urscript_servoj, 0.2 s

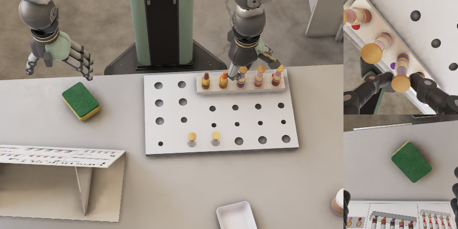R joints -34 142 36 124 -57 28 73, 450 -251 1076, 0 0 -100, 0 100 0, 126, tips 0 -75 145, 23 74 147, 0 74 147, -23 74 147. L joints 121 42 -122 125 -71 14 -55, 426 215 1002, -4 3 -100, 72 -69 -5, 17, tips 0 19 145, 23 -84 141, 0 -16 146, -23 -85 142. Torso joints 764. Base. Camera 1197 31 2255, -46 0 -89, 3 100 -2
servoj([-0.5862, 2.4767, 0.6263, 2.1594, -0.9893, 0.4800, 1.2761]) # right
rq_move(0) # right
set_thumb([0.000, -0.075, 0.145]) # right
set_index([0.023, 0.074, 0.147]) # right
set_middle([0.000, 0.074, 0.147]) # right
set_ring([-0.023, 0.074, 0.147]) # right
servoj([2.1059, 0.7326, -2.1299, 2.1900, -1.2384, 0.2419, -0.9588]) # left
rq_move(221) # left
set_thumb([0.000, 0.019, 0.145]) # left
set_index([0.023, -0.084, 0.141]) # left
set_middle([0.000, -0.016, 0.146]) # left
set_ring([-0.023, -0.085, 0.142]) # left
set_torso([0.764])
set_base([0.000, 0.000, 0.0000])

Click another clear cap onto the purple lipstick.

servoj([-0.5871, 2.4777, 0.6265, 2.1581, -0.9891, 0.4805, 1.2759]) # right
servoj([2.0974, 0.7322, -2.1338, 2.1861, -1.2348, 0.2333, -0.9619]) # left
rq_move(251) # left
set_thumb([0.000, 0.015, 0.144]) # left
set_index([0.023, -0.084, 0.142]) # left
set_middle([0.000, -0.009, 0.144]) # left
set_base([0.000, 0.000, 0.0002])
